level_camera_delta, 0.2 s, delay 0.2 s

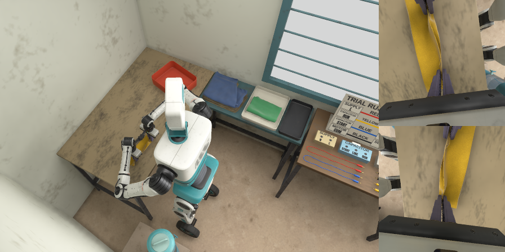R -348 1780 979, -7 100 5, -82 -8 56, 4. L -443 1781 826, -3 100 2, 82 4 -57, 6. Base. Camera 2596, -4 85 52, 100 4 0

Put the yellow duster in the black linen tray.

R496492503500500499501 L497491502500500500497
